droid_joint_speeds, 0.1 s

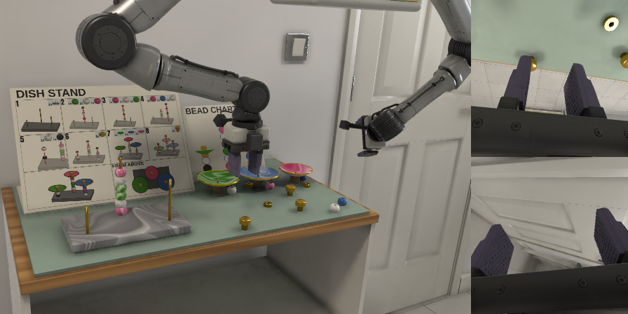R joints 1 55 -81 105 -52 -79 38, 249 -343 925, 83 -30 -47, 44 -16 88, 94. L joints 4 54 -96 131 -1 -76 94, 35 212 949, 0 0 -100, 1 -100 0, 40. Torso joints 776. Base. Camera -898 745 1304, 84 -46 -29, -46 -88 5

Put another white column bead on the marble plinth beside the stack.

[0.00, 0.00, 0.00, 0.01, 0.00, 0.00, -0.01, 0.00, -0.11, -0.71, -0.02, -0.31, -0.08, -0.41, 0.07, 0.57, -0.003, 0.000, 0.000, 0.00]
